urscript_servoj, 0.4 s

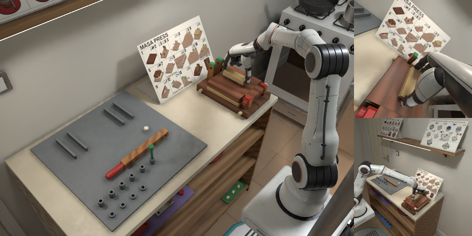R joints 39 20 96 25 48 -77, 621 -310 128, 1 1 -100, 100 4 1, 80, tips 21 -2 177, 21 134 179, 9 64 89, -14 61 79, -31 60 72. Torso joints 480. Base. Camera -72 761 1070, 51 -50 -71, -70 -72 1
servoj([0.6725, 0.3460, 1.6693, 0.4392, 0.8367, -1.3397])
rq_move(106)
set_thumb([0.021, -0.002, 0.177])
set_index([0.021, 0.134, 0.179])
set_middle([0.009, 0.064, 0.089])
set_ring([-0.014, 0.061, 0.079])
set_little([-0.031, 0.060, 0.072])
set_torso([0.480])
set_base([0.000, 0.000, 0.0000])

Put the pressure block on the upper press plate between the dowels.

servoj([0.6726, 0.3508, 1.6707, 0.4451, 0.8385, -1.3539])
rq_move(134)
set_thumb([0.022, 0.016, 0.179])
set_index([0.022, 0.116, 0.181])
set_ring([-0.014, 0.062, 0.079])
